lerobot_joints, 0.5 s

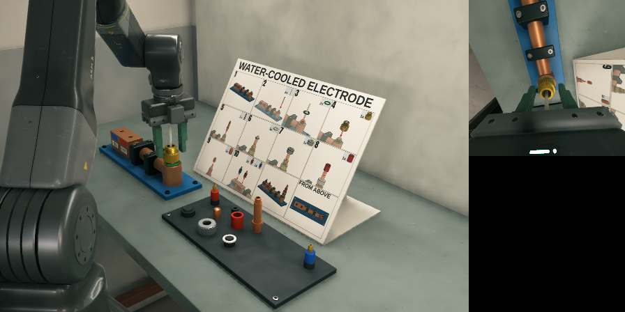R joints -38 43 82 0 55 -36, 512 275 97, 0 0 -100, 96 -27 0, 47. Torso joints 489. Base. Camera -155 -508 555, 68 60 -42, 66 -75 0
{"j1.pos": -38.3, "j2.pos": 43.0, "j3.pos": 81.7, "j4.pos": 0.2, "j5.pos": 55.3, "j6.pos": -36.2, "grip.pos": 42, "t1.pos": 488.6, "forward.pos": 0.0, "left.pos": 0.0, "turn_left.pos": 0.0}

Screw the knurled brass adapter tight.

{"j1.pos": -38.3, "j2.pos": 43.0, "j3.pos": 81.9, "j4.pos": 0.1, "j5.pos": 55.0, "j6.pos": -98.3, "grip.pos": 42, "t1.pos": 488.6, "forward.pos": 0.0, "left.pos": 0.1, "turn_left.pos": 0.0}
